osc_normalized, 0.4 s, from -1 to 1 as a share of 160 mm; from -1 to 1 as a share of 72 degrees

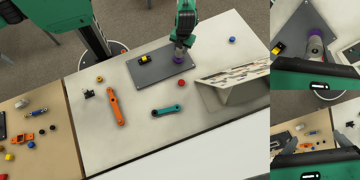R 399 -290 320, 0 0 -100, 0 100 0, 110. L 446 547 113, 1 0 -100, 71 71 0, 46. Camera 899 310 891, -36 -5 -93, 23 96 -14

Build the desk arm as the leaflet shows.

[0.000, 0.000, 0.000, 0.000, 0.000, 0.000, -1.00, -0.008, 0.000, -0.060, 0.000, 0.000, 0.000, 0.35]
